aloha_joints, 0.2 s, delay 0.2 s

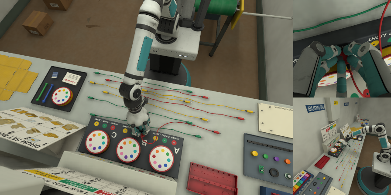R joints 6 23 101 28 34 -53, 686 12 61, 43 20 -88, 78 40 47, 17, tips 0 -17 146, 16 -6 146, 11 14 147, -11 12 146, -17 -5 146. Torso joints 496. Base. Camera 808 116 819, -37 -15 -92, -24 97 -6
[0.110, 0.408, 1.767, 0.485, 0.601, -0.926, 0.11, 0.000, -0.017, 0.146, 0.016, -0.006, 0.146, 0.011, 0.014, 0.147, -0.011, 0.012, 0.146, -0.017, -0.005, 0.146, 0.496, 0.000, 0.000, 0.000]

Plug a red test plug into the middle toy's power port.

[0.076, 0.465, 1.633, 0.279, 0.750, -0.686, 0.22, 0.000, -0.035, 0.147, 0.025, -0.008, 0.147, 0.002, 0.019, 0.139, -0.002, 0.022, 0.141, -0.025, -0.008, 0.146, 0.496, 0.000, 0.000, 0.000]
